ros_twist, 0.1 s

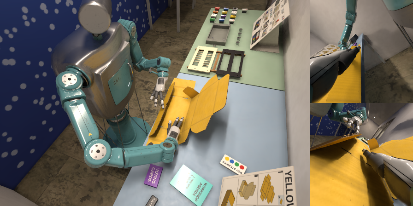R 480 -112 739, -13 32 -94, 9 95 31, 30, tips 56 104 74, 27 143 97, 4 154 101. L 337 68 792, 7 -25 -97, -25 93 -26, 27, tips 56 -104 75, 26 -143 97, -16 -148 104. Base. Camera 669 -570 1590, -33 57 -75, 91 39 -11

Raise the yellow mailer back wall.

right_twist: {linear: {x: 0.000, y: 0.000, z: 0.000}, angular: {x: 0.00, y: 0.00, z: 0.00}}
right_gripper: {position: 0.015}
right_thumb: {thumb_x: 0.000, thumb_y: 0.000, thumb_z: 0.000}
right_index: {index_x: 0.000, index_y: 0.000, index_z: 0.000}
right_middle: {middle_x: 0.000, middle_y: 0.000, middle_z: 0.000}
left_twist: {linear: {x: -0.059, y: 0.022, z: -0.031}, angular: {x: -0.16, y: -0.03, z: -0.05}}
left_gripper: {position: 0.026}
left_thumb: {thumb_x: 0.000, thumb_y: 0.000, thumb_z: 0.000}
left_index: {index_x: 0.000, index_y: 0.000, index_z: 0.000}
left_middle: {middle_x: 0.025, middle_y: -0.007, middle_z: 0.000}
cmd_vel: {linear: {x: 0.000, y: 0.000}, angular: {z: 0.00}}
